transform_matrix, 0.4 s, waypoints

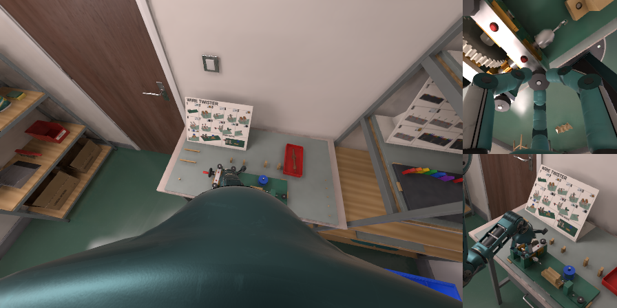R 344 31 123, 0 0 -100, -97 -25 0, 22, tips 0 -21 152, 16 9 151, -17 10 151. Base. Camera 95 4 919, 50 3 -87, 7 -100 0
matrix: 0.251 -0.968 0.003 0.344 -0.968 -0.251 0.000 0.031 0.001 -0.003 -1.000 0.123; gripper: 0.022; thumb: 0.000 -0.021 0.152; index: 0.016 0.009 0.151; middle: -0.017 0.010 0.151
base: 0.000 0.000 0.000

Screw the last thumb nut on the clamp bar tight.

matrix: 0.260 -0.965 0.001 0.345 -0.965 -0.260 0.001 0.030 0.000 -0.001 -1.000 0.123; gripper: 0.028; thumb: 0.000 -0.024 0.151; index: 0.019 0.011 0.151; middle: -0.020 0.011 0.151
